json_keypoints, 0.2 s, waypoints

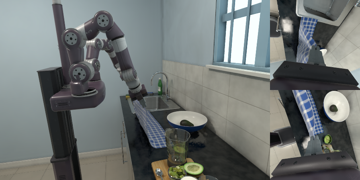R 373 -130 1199, 36 35 -86, 93 -13 34, 2. L 372 503 1199, 51 -28 -81, 86 16 48, 2. Camera 213 -1038 1513, 12 96 -24, 99 -14 -6
{"right": {"points": [329.9, -171.8, 1302.9, 363.2, -128.3, 1195.5, 383.7, -131.2, 1203.0]}, "left": {"points": [311.4, 537.0, 1296.3, 381.9, 505.1, 1203.9, 363.0, 501.6, 1193.3]}}

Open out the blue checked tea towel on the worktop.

{"right": {"points": [324.0, -171.5, 1295.8, 357.3, -128.3, 1188.5, 376.0, -130.9, 1195.1]}, "left": {"points": [305.4, 537.4, 1290.1, 374.5, 505.3, 1196.8, 356.9, 502.0, 1187.2]}}
